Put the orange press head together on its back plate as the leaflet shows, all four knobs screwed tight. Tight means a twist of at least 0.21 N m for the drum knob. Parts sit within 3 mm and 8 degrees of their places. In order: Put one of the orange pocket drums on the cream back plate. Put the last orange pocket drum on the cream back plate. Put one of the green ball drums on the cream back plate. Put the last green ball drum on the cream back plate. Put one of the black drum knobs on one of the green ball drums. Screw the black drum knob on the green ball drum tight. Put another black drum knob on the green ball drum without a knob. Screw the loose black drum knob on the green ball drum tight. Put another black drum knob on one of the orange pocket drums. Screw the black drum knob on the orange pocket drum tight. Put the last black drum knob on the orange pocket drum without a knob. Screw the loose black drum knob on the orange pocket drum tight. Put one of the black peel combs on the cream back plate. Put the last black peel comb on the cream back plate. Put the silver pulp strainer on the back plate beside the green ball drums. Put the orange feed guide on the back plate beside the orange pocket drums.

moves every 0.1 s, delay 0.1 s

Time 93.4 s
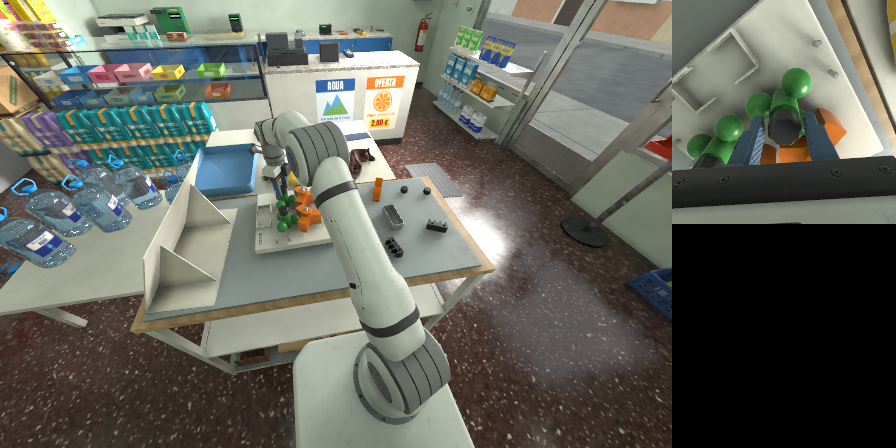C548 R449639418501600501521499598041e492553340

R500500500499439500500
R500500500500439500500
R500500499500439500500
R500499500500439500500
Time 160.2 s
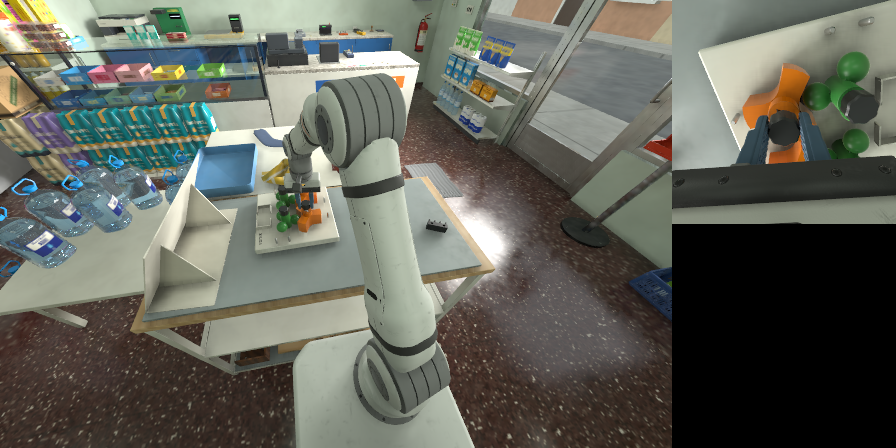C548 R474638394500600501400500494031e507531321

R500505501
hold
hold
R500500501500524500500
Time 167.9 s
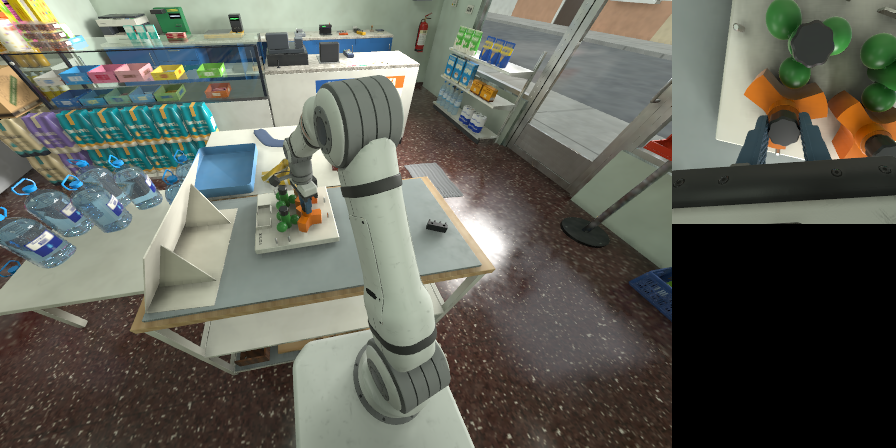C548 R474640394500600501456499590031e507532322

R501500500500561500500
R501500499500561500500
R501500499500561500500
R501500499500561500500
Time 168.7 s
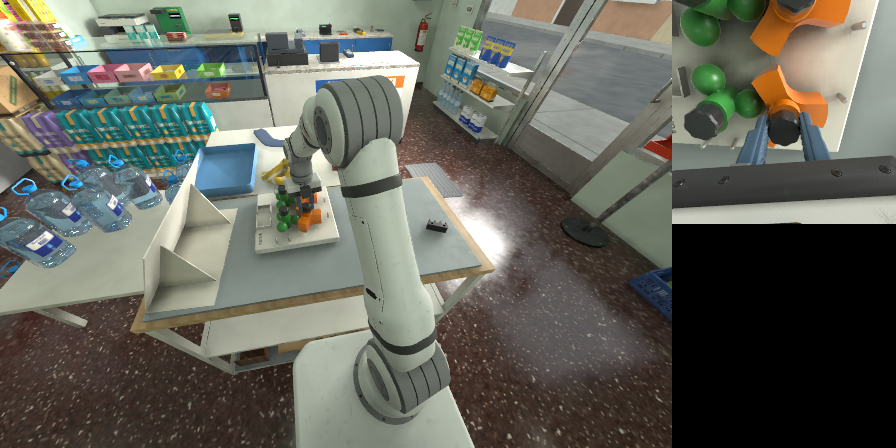C548 R474640394500600501597500524031e507532322

R500500499500561500500
R500500499500561500500
R500500499500561500500
R500500499500561500500
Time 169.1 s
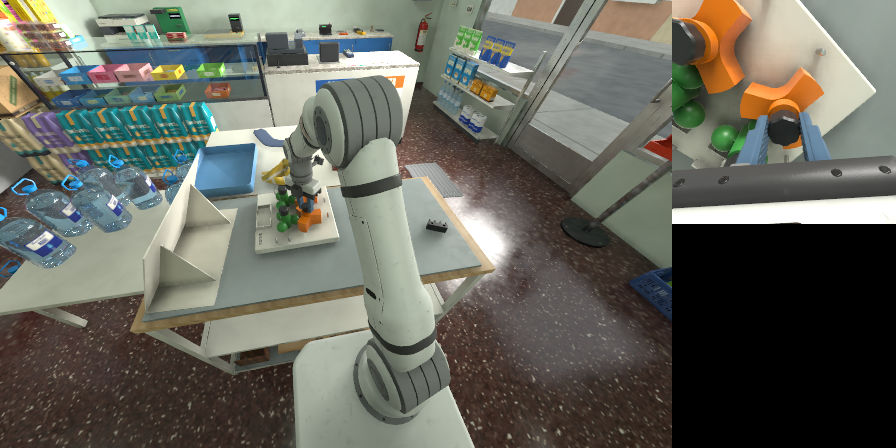C548 R474640394500600501580500439031e507532322

R500500499500561500500
R500500499500561500500
R500500499500561500500
R500500500500561500500
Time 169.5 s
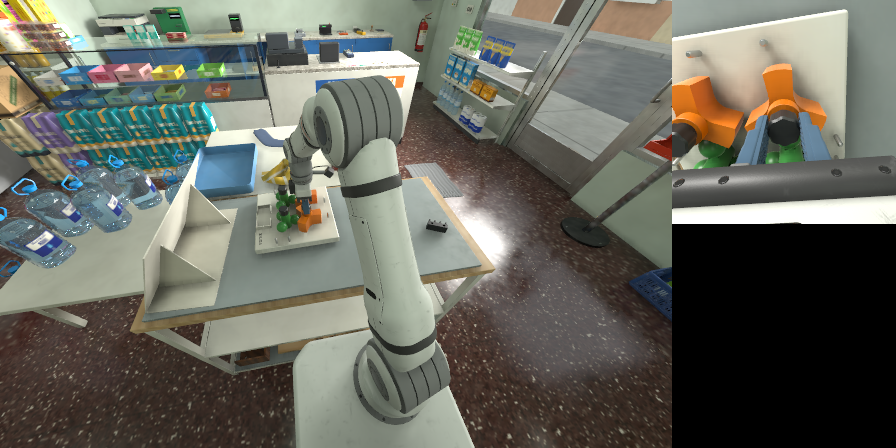C548 R474640394500600501503501400031e507532322

R500500500500558500500
R500500500501544500500
R500500500501528500500
R500500500500514500500
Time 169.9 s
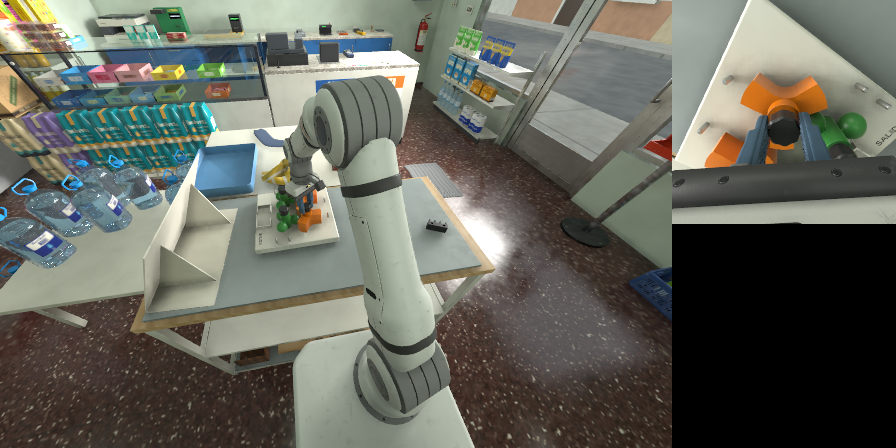C548 R474640394500600501431501428031e507532322

hold
hold
R500500500500500500514
R500500500500500500510
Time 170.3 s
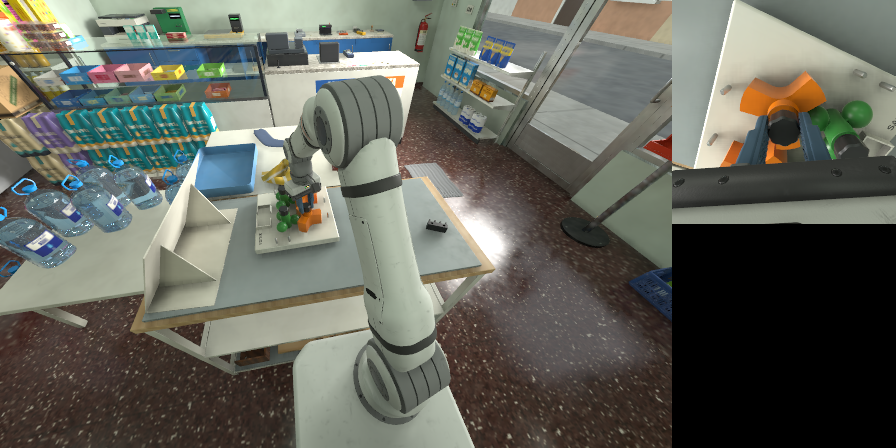C548 R474640394500600501422500437031e507532322

hold
hold
R500499500500496500500
R500499500500475500500
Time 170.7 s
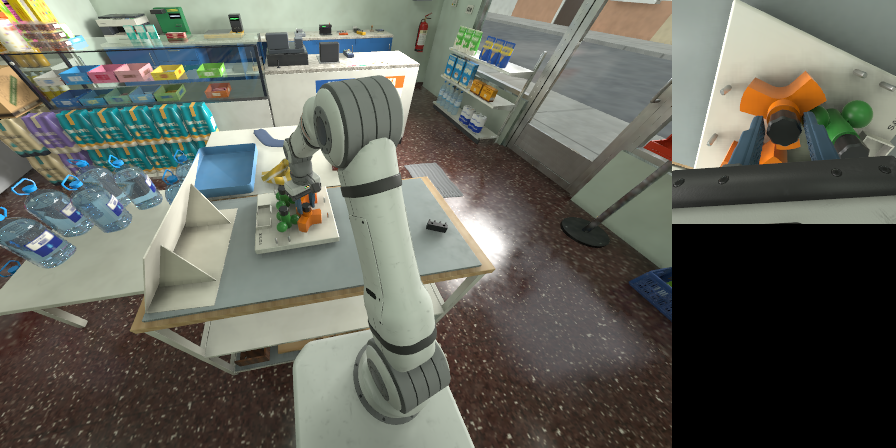C548 R474640394500600501422500437041e507532322

R500500500500453500500
R500500500500442500500
R500500499500439500500
R500500499500439500500
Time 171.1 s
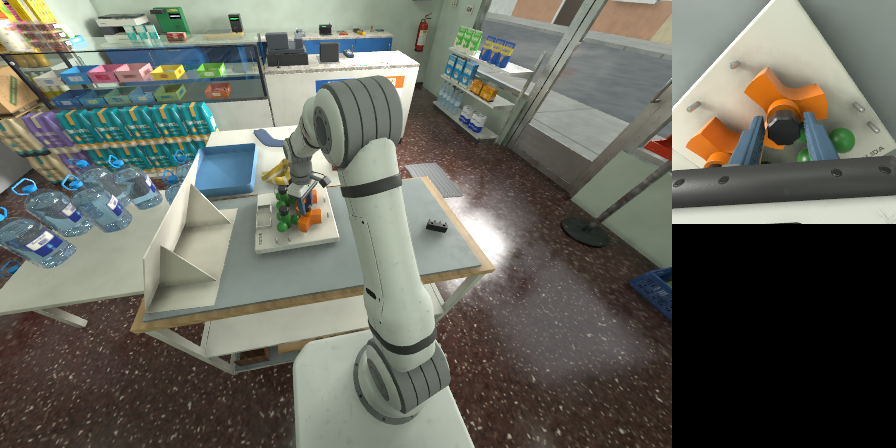C548 R474640394500600501468501405041e507532322

R500500500500439500500
R500500500500439500500
R500500500500439500500
R500499500500439500500
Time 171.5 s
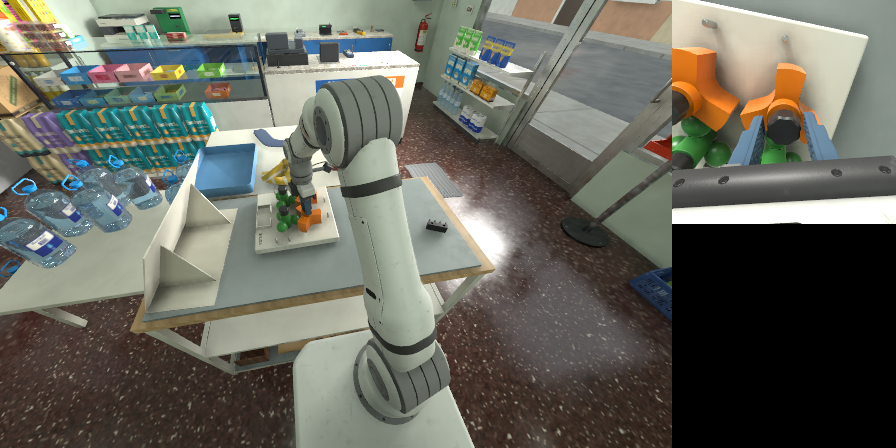C548 R474640394500600501554501416041e507532322

R500499500500439500500
R500500500500439500500
R500500500500440499500
R500500500500440499500
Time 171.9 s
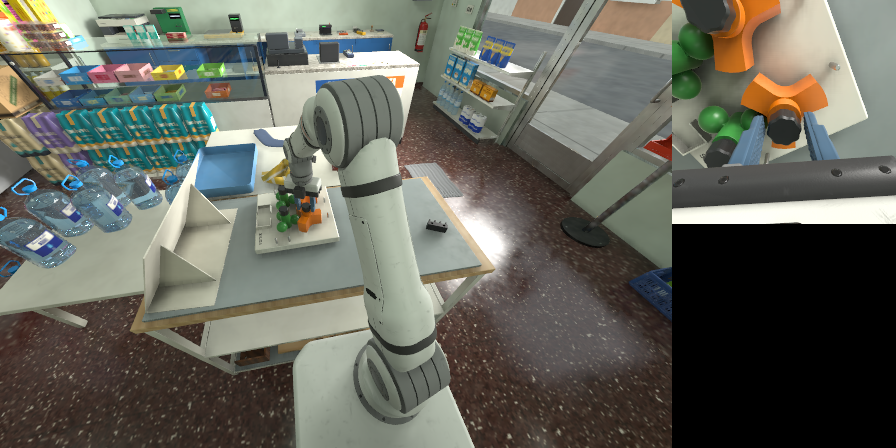C548 R474640394500600501599500489041e507532322

R500500500500439500500
R501500500500439500500
R501499500500439500500
R500499499500439500500
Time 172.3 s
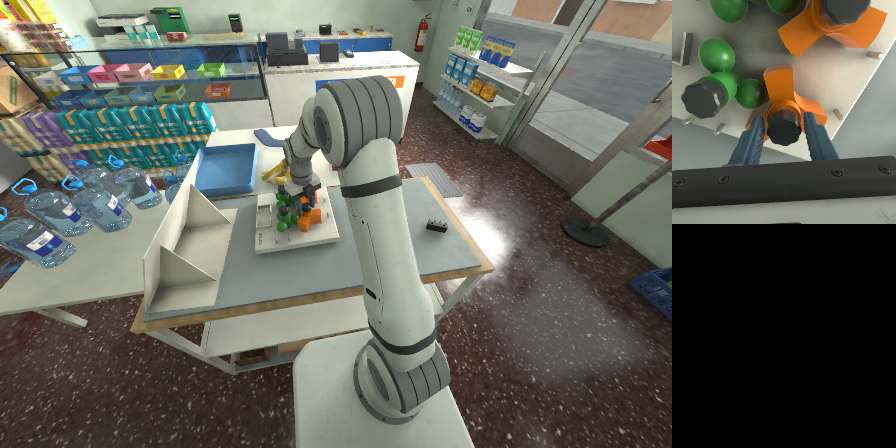C548 R474640394500600501571499570041e507532322

R500500499500439500500
R500500500500439499500
R500500500500439499500
R500500500500439500500
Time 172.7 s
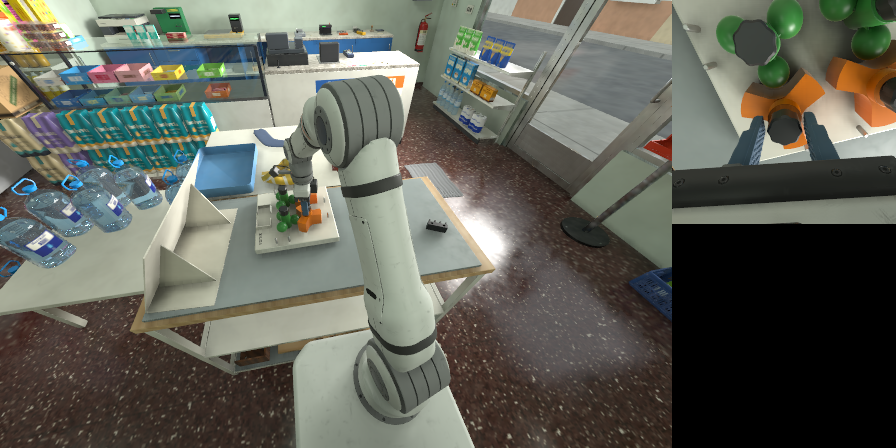C548 R474640394500600501490499599041e507532322

R500500500500440500500
R500499500500440500500
R500500500500442500500
R500500500500455500500
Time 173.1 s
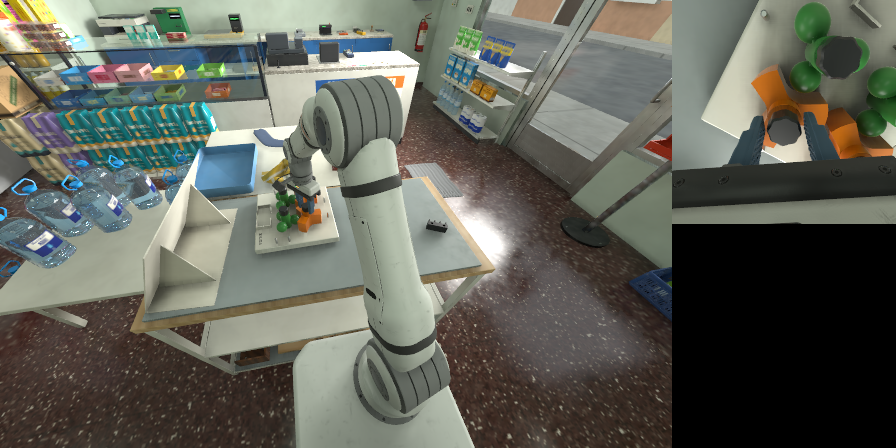C548 R474640394500600501417500555041e506532322

R500500500500471500477
R500499500500486500500
R500500500500495500500
hold
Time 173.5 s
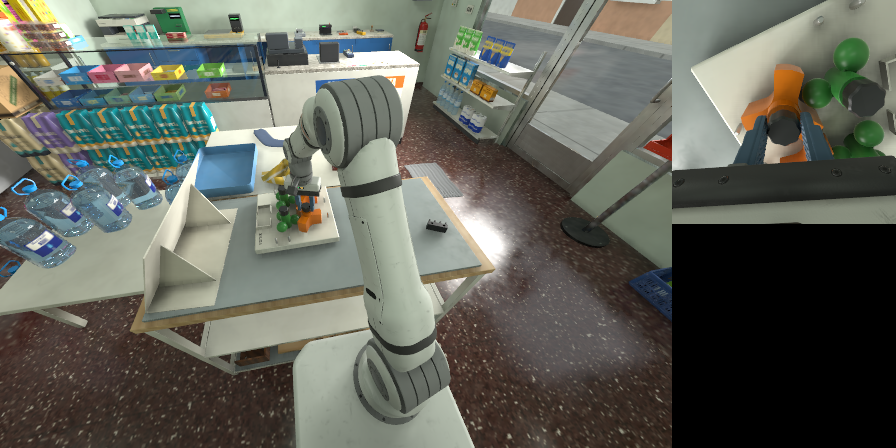C548 R474640394500600501401500511032e507532322

R500500500500504500500
R500500500500525500500
R500500500500548500500
R500500500500559500500
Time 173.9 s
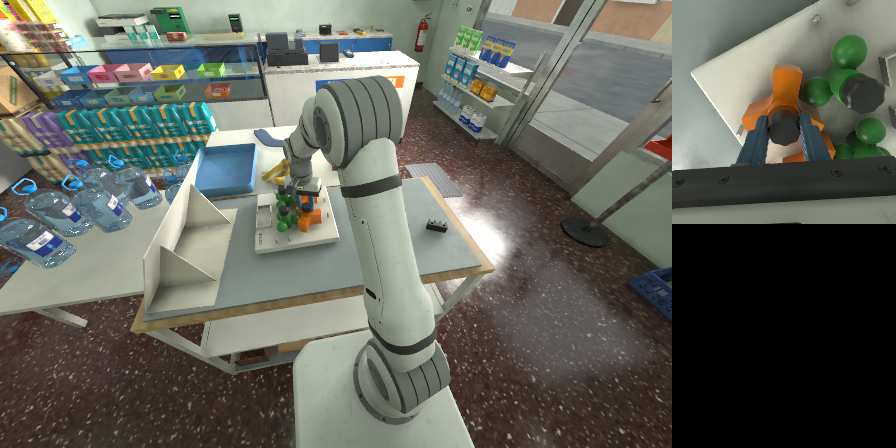C548 R474640394500600501403500524031e506532322

R500500500500560500500
R500500500500561500500
R500500500500561500500
R500500500501561500500
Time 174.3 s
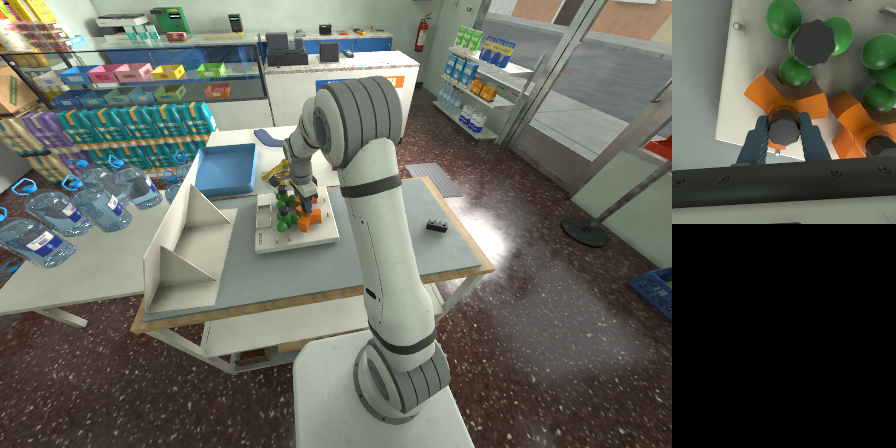C548 R474640394500600501456500590031e506532322

R500500500501561500500
R500500500501561500500
R500500500501561500500
R500500500501561500500
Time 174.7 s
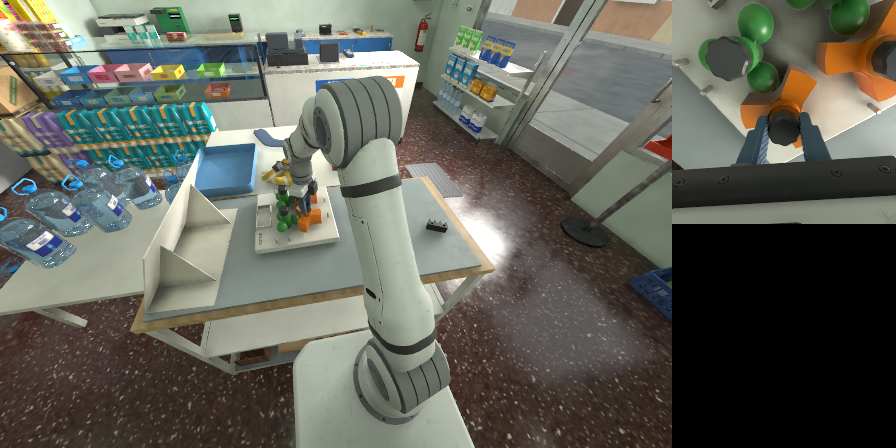C548 R474640394500600501542499591031e506532322

R500500499501561500500
R500500499500561500500
R500500499500560500500
R500500499500560500500
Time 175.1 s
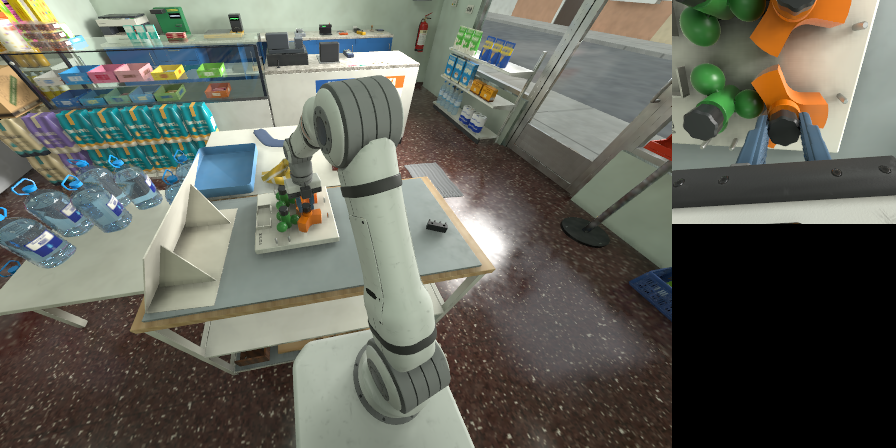C548 R474640394500600501597500524031e507532322

R500500499500561500500
R500500499500561500500
R500500499500561500500
R500500499500561500500
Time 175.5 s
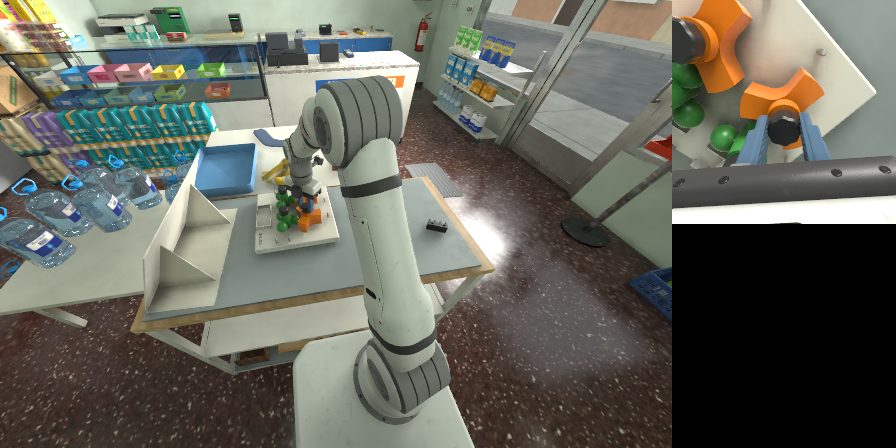C548 R474640394500600501580500440031e506532322

R500500499500561500500
R500500499500559500500
R500500499500553500500
R500500500500533500500
